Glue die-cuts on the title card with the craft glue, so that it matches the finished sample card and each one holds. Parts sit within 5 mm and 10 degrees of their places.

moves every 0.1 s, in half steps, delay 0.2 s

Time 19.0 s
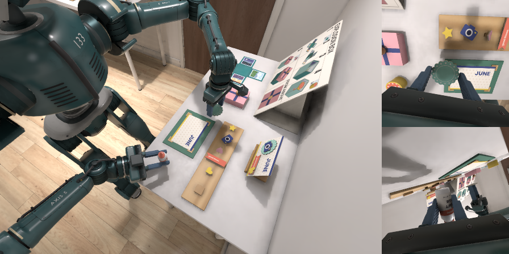C557 R474641315590528533472480594029e391598236 L519638367501600500434500425062e498574441

R517492528524508511500e534508512 L512498573
R515492527522508510500 L510498565e468494544
R511492522518508508500 L508498551
R507496516514506508500 L507500536
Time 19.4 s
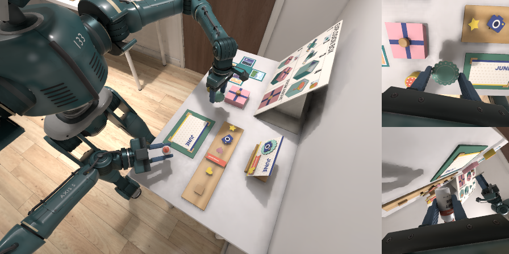C557 R477639321590529533480461590029e398600239 L522638384501600500434501425062e491574454

R505500507509502505500 L504502521
hold
hold
hold
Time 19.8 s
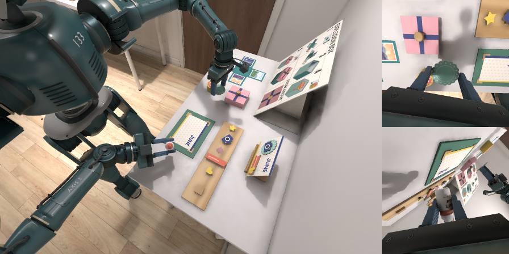C557 R479638324590530533485452587029e400601241 L523638390501600500434501425062e488574457

R502498508503502502500
R507498516510504503500
R511496522515506506500
R513492526521508507500
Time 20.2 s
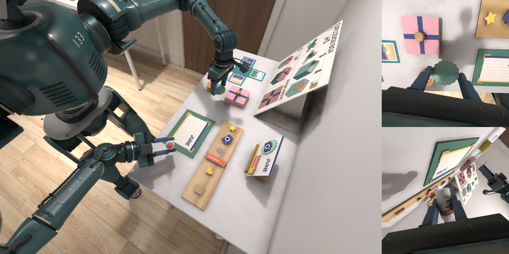C557 R480638326590530532487449585029e401602242 L523638390501600500434501425062e488574457

R517492530525508509500
R520490534526508510500
R519488536526510510500
R517488535526510510500
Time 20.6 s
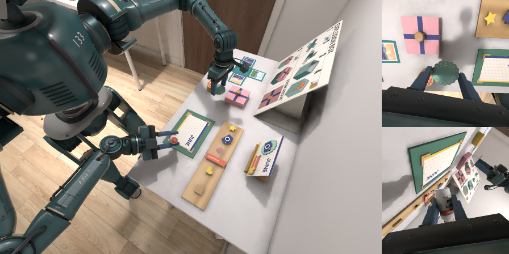C557 R483636332590531532496434575029e406606246 L523638390501600500434501425062e488574457

R517486535526510510500
R518486533526510510500
R515486534526510510500
R515488534528508511500
